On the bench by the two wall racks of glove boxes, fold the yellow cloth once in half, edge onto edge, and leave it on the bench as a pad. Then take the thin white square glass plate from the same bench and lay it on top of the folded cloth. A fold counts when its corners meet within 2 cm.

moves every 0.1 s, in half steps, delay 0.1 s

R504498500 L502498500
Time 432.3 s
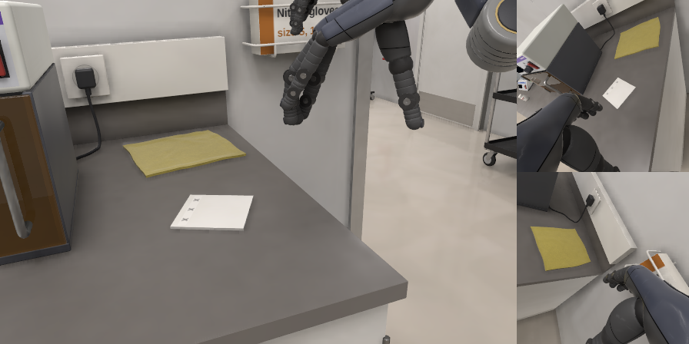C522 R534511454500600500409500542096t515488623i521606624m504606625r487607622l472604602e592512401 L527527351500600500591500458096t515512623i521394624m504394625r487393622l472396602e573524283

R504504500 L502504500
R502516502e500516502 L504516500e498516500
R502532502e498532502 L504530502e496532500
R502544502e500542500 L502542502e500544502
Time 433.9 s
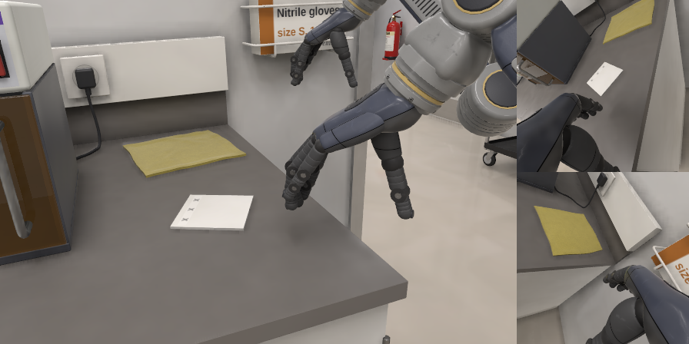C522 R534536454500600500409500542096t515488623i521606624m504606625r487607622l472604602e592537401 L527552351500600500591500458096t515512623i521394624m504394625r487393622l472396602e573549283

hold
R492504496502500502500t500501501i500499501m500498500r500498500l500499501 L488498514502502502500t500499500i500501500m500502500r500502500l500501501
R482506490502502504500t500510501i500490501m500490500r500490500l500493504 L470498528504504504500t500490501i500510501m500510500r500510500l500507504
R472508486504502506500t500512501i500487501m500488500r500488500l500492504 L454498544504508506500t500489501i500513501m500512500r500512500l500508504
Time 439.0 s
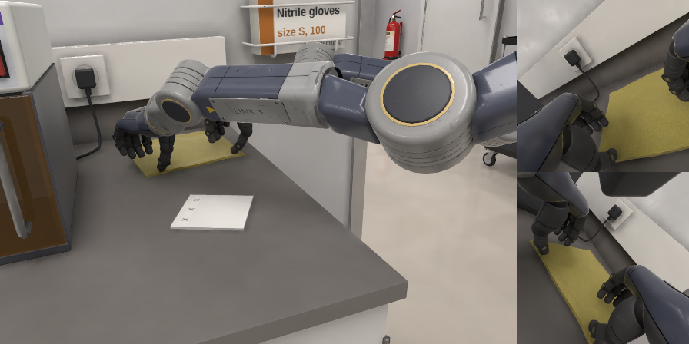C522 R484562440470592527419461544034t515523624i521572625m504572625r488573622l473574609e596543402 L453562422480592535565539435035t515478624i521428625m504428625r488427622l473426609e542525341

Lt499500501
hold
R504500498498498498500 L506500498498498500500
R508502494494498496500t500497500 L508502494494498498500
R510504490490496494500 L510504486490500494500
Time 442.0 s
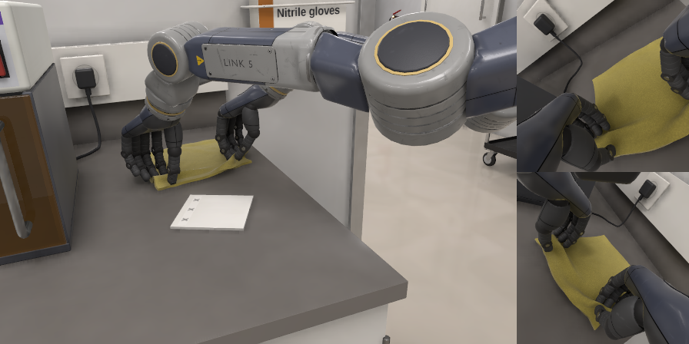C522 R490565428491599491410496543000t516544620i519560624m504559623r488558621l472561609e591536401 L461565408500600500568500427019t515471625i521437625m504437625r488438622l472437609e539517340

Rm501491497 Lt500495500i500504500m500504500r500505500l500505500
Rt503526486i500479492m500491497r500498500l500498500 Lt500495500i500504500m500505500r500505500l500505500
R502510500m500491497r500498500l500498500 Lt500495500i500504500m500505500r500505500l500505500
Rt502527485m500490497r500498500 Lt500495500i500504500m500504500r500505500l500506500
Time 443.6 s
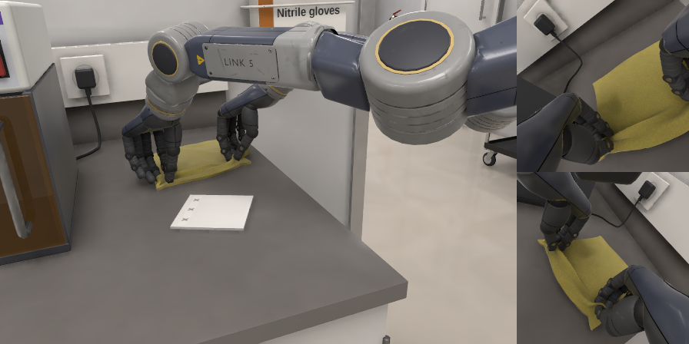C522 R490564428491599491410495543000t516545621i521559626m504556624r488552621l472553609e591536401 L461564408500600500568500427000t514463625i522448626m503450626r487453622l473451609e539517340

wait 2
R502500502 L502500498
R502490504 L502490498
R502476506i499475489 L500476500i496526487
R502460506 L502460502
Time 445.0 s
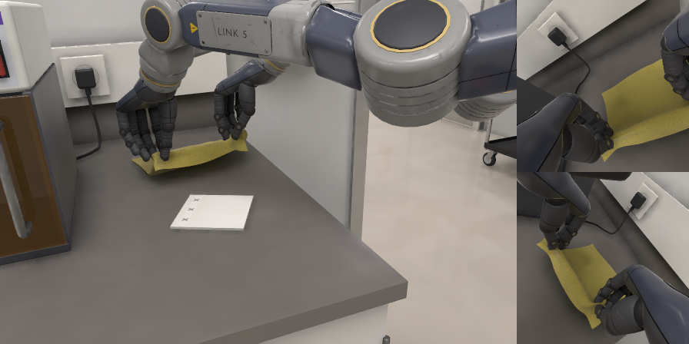C522 R490555429492599491410496543000t516546621i522560626m503555625r488551621l473552609e589531401 L460555408500600500568500427000t515462625i522447626m505450627r487453622l473451609e538512340

hold
Rt503531481i496474488m501488494r500499500l500499500
R506498502
hold
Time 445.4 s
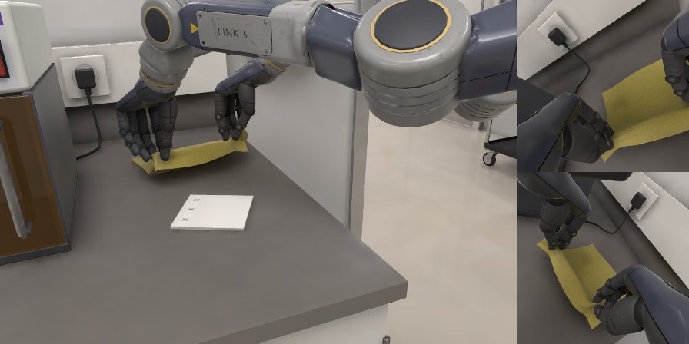C522 R490555429492599491410496543000t516545621i522559626m503554625r488550621l472551609e589531401 L460555408500600500568500427000t515462625i522447626m505450627r487453622l473451609e538512340

hold
Ri498473488 L504498498
hold
hold
R506480494502500502500t504532481r500499500 L506480492502500502500
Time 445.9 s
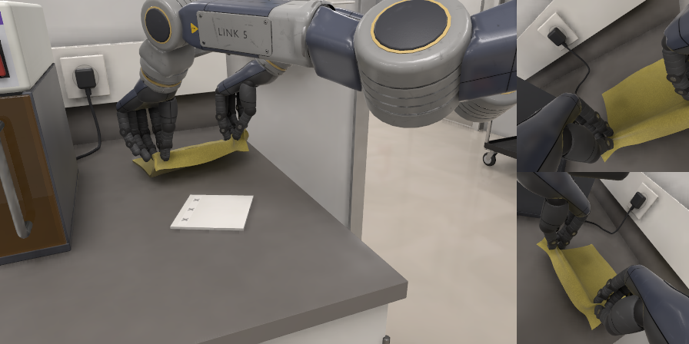C522 R490555429492599491410497543000t516545622i523559627m503554625r488549621l472551609e589531401 L460555408500600500568500427000t515462625i522447626m505450627r488453622l473451609e538512340

R508460486504500502500 L508460486504500504500
R508440476506500504500 L510440476506500504500
R510426472508500506500m502488494l500499500 L512426470508500504500
R510420470510500506500 L514418470510500506500
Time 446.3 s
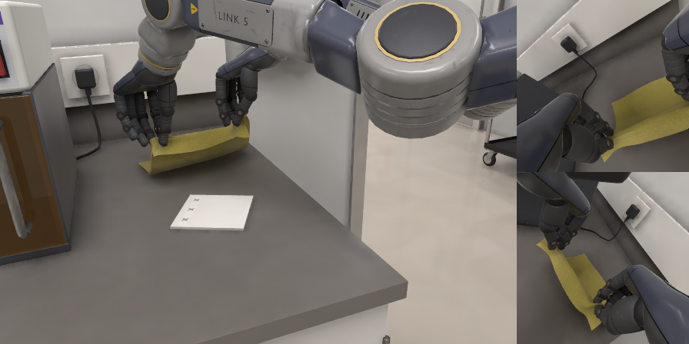C522 R491543425488599495410492543000t517545622i523559627m503554625r488548621l472551609e589529398 L462543404497600505568506427000t515462625i522447626m505450627r488453622l473451609e536513332

R510424472508500506500 L514422472508500506500e494484458
R508434476506500504500 L510434478506502504500
R508448482506500504500e494474484 L508446482506502504500
R506462488 L508460488
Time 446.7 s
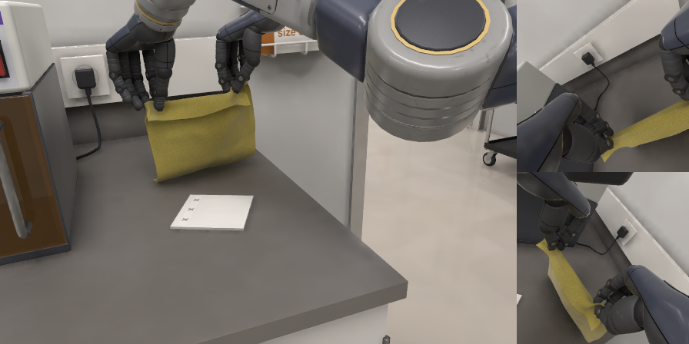C522 R492528420485599501411486543000t517545622i523559627m503554625r488548621l472550609e588524394 L463529399492599510567513427000t515462625i522447626m505450627r488453622l473451609e535510324

R506476492502500502500 L506476492502500502500
R504494498 L504494498502500500500
R500510502502500502500 L502510502502500500500
R494526512504500502500 L496526512504500502500
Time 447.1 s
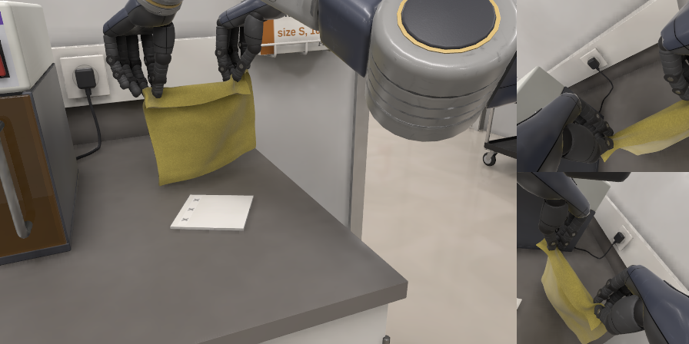C522 R492527419483599502411484542000t517545622i523559627m503554625r488548621l472550609e588524393 L463527398492599512567514428000t515462625i522447626m505450627r488453622l473451609e535511322

R490534522506500504500 L490534522506500504500
R482538532508500506500 L482536532508500506500
R476538540508500506500 L476538540508500506500
R476540542506500504500 L474540542506500504500
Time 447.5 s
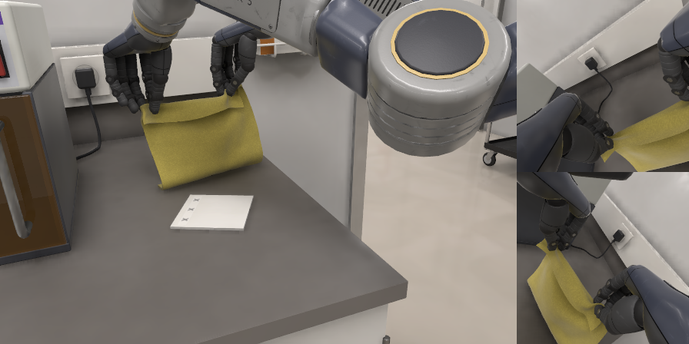C522 R488535425480598508411479541000t517546622i523559627m503554625r488548621l472550609e589528396 L459535404489598517567520428000t515462625i522447626m505449627r488453622l473451609e536514327

R476542542 L476542540
R478546538 L480544536
R484548528498500500500i496472487 L486548528498498502500
R502548504494500498500 L500548504494498498500
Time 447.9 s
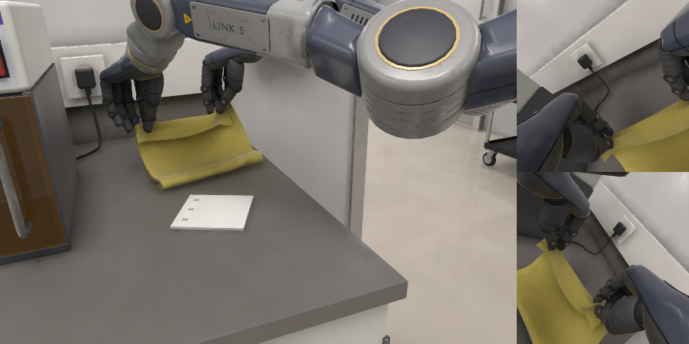C522 R482545433480598508411478541000t517546622i523559627m503554625r488548621l472550609e588530402 L453546412488598518567521429000t515462625i522447626m505449627r488453622l473451609e537514338

R518546482490500494500 L516544480492500494500
R524534470492500494500 L524534468492500496500
R524524470494500496500 L526524470492500496500
R518516476494500498500 L520516478
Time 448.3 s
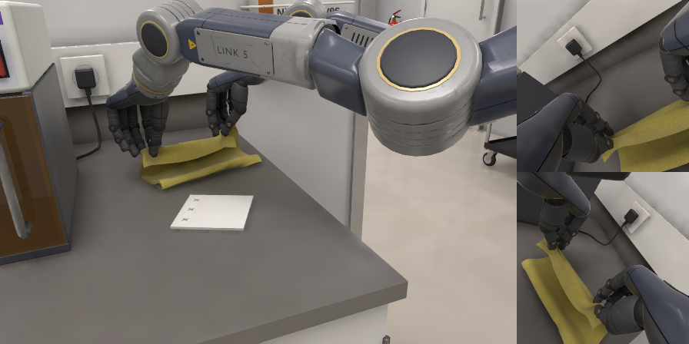C522 R486554427484599502411484542000t517545622i523559627m503554625r488548621l472550609e591534400 L457554407492599512568514428000t515462625i522447626m505449627r488453622l473451609e538519333

R514512486496500498500 L514510486496500498500
R508504494498500498500 L508504492
hold
R504498502 L504498500
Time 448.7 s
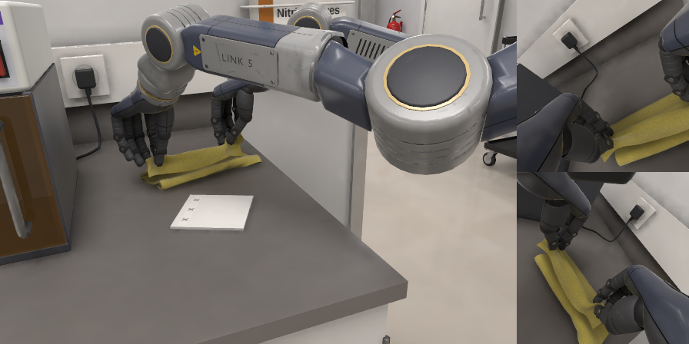C522 R488555425485599501411486543000t517545622i523559627m503554625r488548621l472550609e592535399 L459555405493599510568512427000t515462625i522447626m505449627r488453622l473451609e538521331

hold
R502496502 L504496502
R500488510504500502500 L500486510502500502500
R496476520506500504500 L498474518506500504500
R492460530510500506500 L494460528510500506500
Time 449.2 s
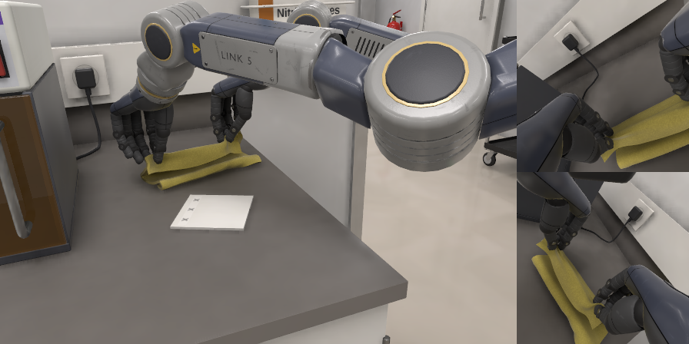C522 R487553427484599503411484542000t517545622i523559627m503554625r488548621l472550609e591534400 L458553407491599512567515428000t515462625i522447626m505449627r488453622l473451609e538520332

R490448534512500508500 L490450536512500508500e496472520
R490442532512500510500 L490442532512500508500
R492440526510500508500e484474506 L492438524510500508500
R492442518508500506500e484470504 L494442518508500506500
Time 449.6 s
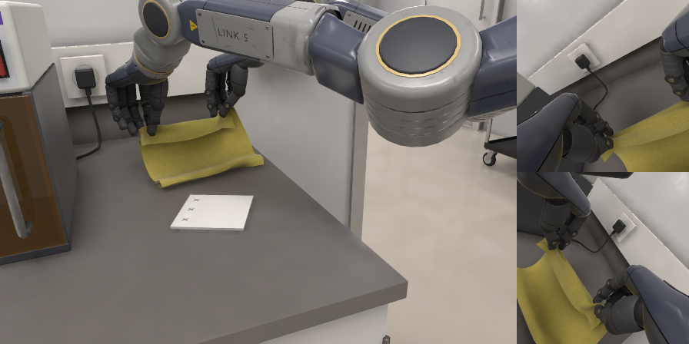C522 R484541434478597511412475540000t517546622i523559627m503554625r488548621l472550609e588530402 L455541414486597520566524429000t515462625i522447626m505449627r488453622l473451609e537514335

R494452512506500504500 L496452512506500506500
R498466510504500504500 L498466508504500504500
R500476508 L500478506504500502500
L502486504
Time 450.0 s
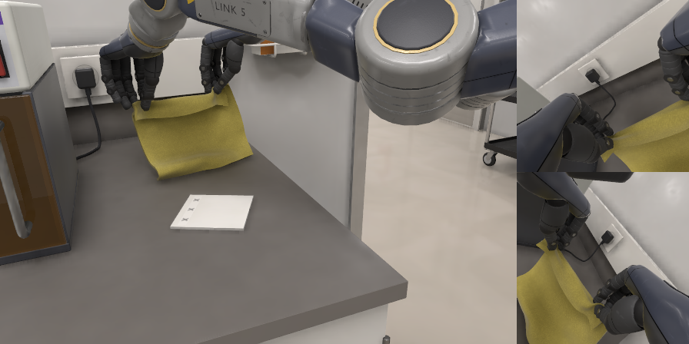C522 R482533437475596514413471540000t517546622i523559627m503554625r488548621l472550609e586527402 L453533416484596524566529430000t515462625i522447626m505449627r488453622l473451609e537511337

R502496500
hold
hold
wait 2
R506486496 L506486496498500500500
